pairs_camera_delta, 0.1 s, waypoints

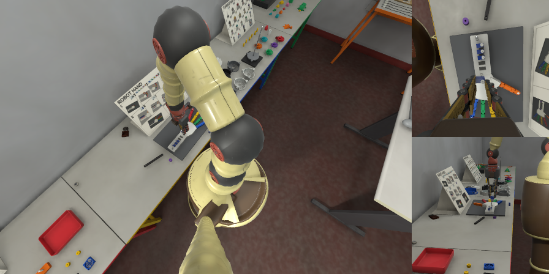R -139 -47 967, 1 40 92, -77 -58 26, 22. Camera 973, 0 -41 -91

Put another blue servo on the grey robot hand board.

position x=-24 y=+25 z=+4 rotation rx=-0.5 ry=-2.5 rz=-3.3 grip=-22
